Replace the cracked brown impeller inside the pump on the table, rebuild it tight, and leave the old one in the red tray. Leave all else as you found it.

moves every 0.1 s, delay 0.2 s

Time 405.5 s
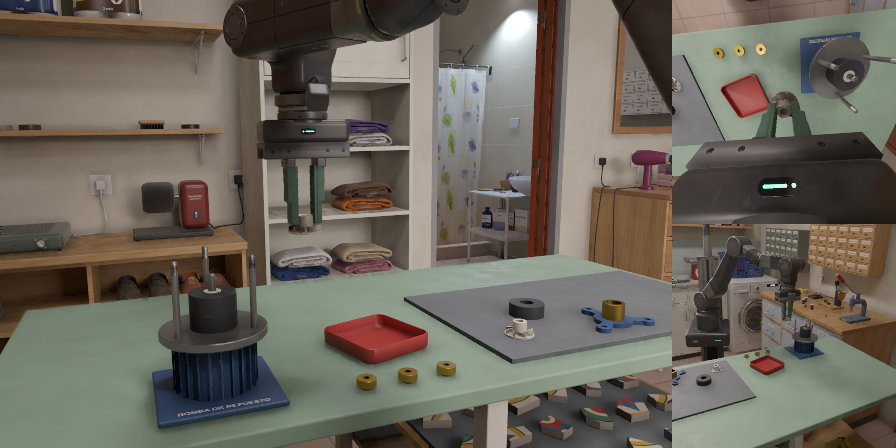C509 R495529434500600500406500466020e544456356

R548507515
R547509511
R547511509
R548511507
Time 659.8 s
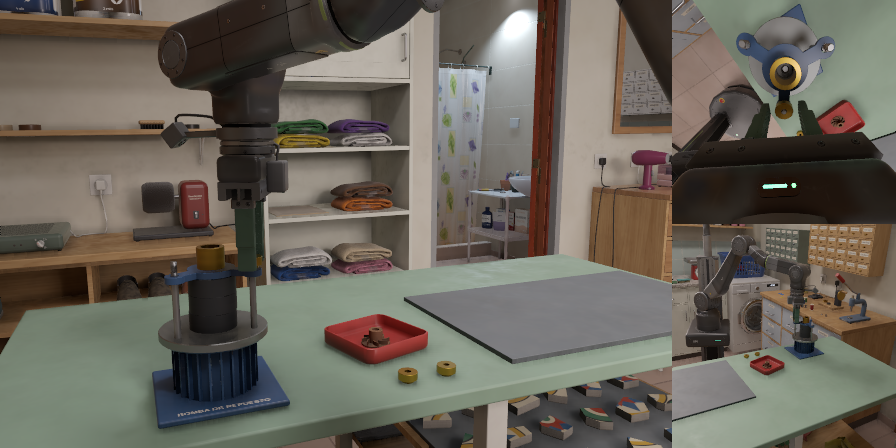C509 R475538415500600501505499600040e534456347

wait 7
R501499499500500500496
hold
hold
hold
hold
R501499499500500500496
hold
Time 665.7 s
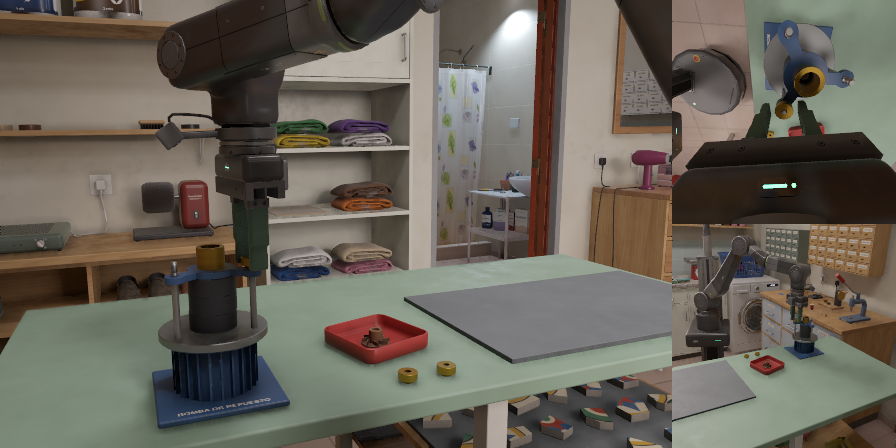C509 R475538415500600501442499582039e534456347

R501499499500470500500
R501499499500471500500
R501499500501471500500
R501499500501470500500
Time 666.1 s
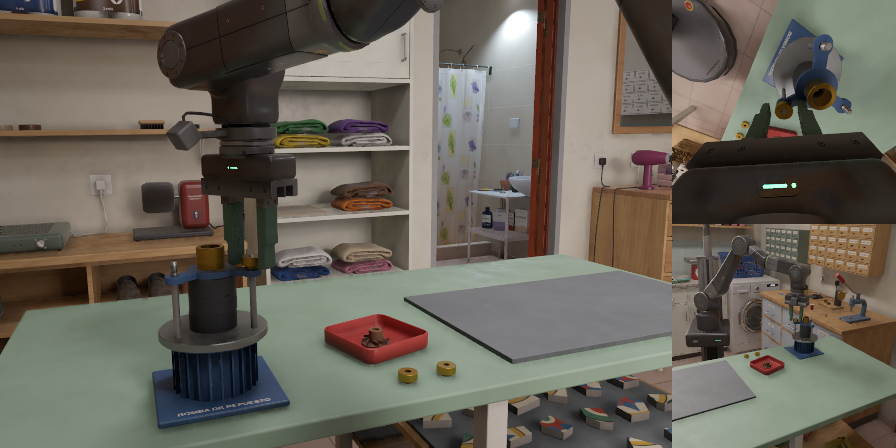C509 R475538415500600501415499552039e534456347

R501499499500470500500
R501499499500470500500
R501499499500470500500
R501499499500470500500
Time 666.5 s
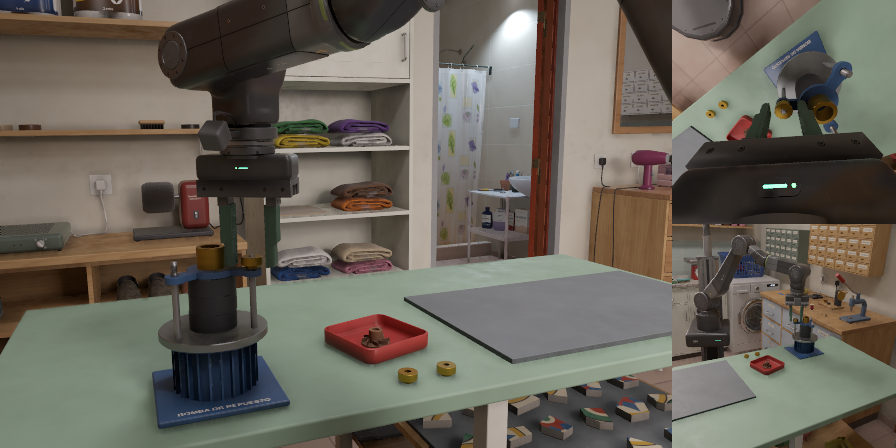C509 R475538415499600501400499503039e534456347

R501499499500470499500
R501499499500471499500
R501499498500471500500
R501499499500470500500
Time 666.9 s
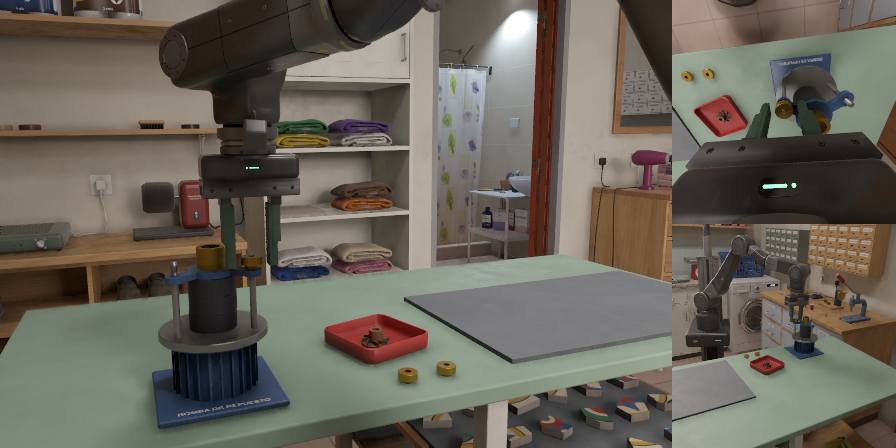C509 R475538415499600501407500462039e534456347

R501499499500470500500
R501499499500470500500
R502499499500470500500
R501499499500470500500
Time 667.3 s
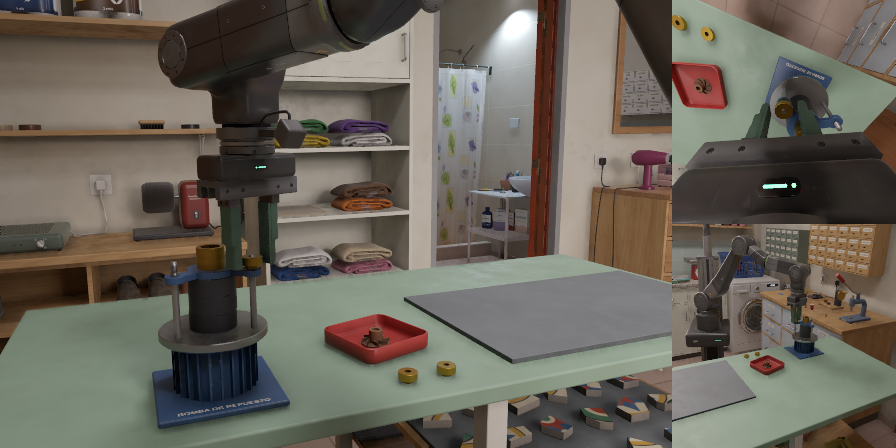C509 R474538415499600500438500421039e534456347

R501499499501470500500
R501499499501470500500
R501499499500478500500
R500499499500490500500
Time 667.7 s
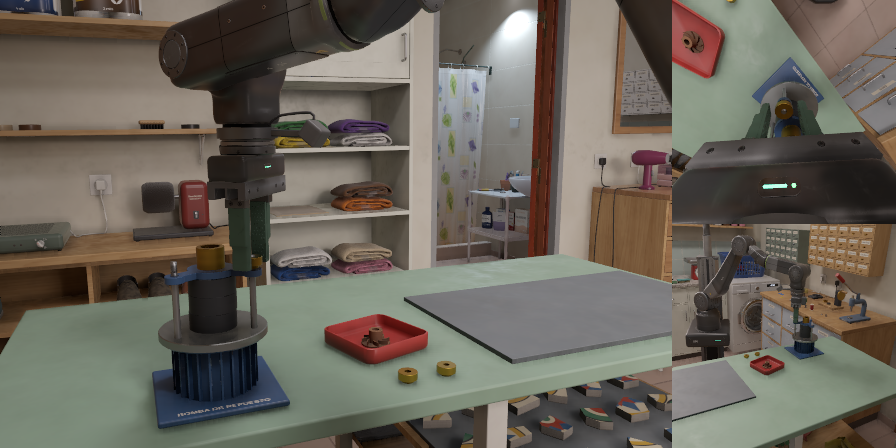C509 R475538414499600501480500402039e534456347

hold
hold
hold
hold
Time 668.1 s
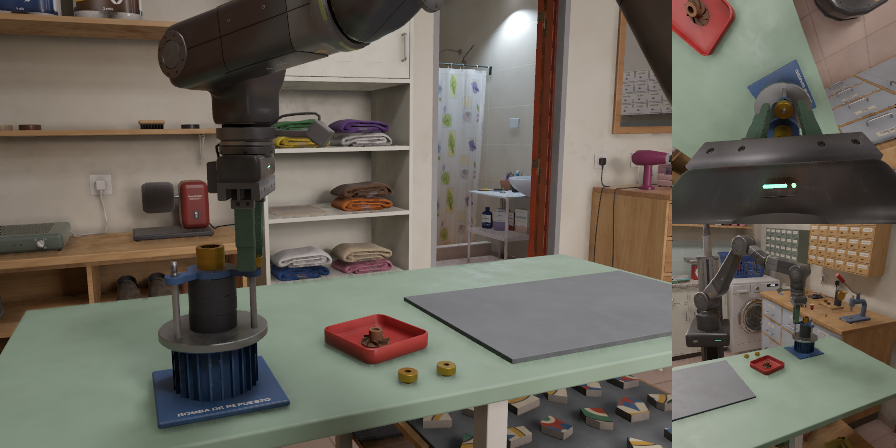C509 R474538414499600500495500400039e534456347

hold
hold
R501499499500500500496
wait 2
R501499499500500500496
hold
R501499499500500500496
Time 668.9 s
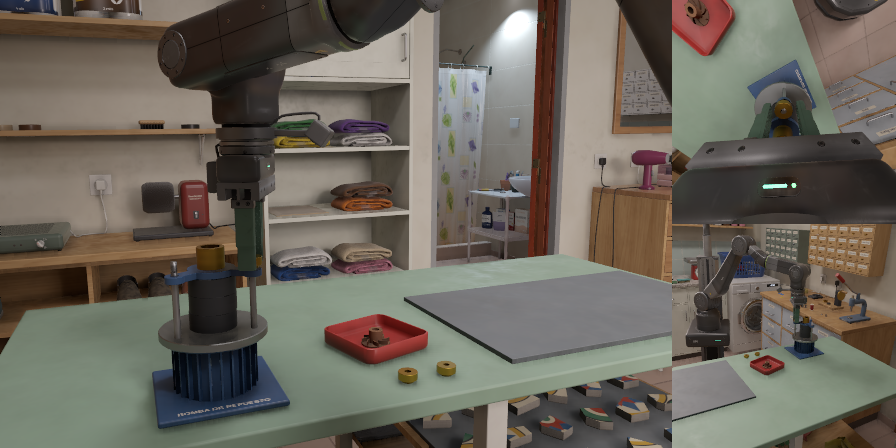C509 R474538414500600500495500400031e534456347

hold
R501499499500500500496
hold
hold
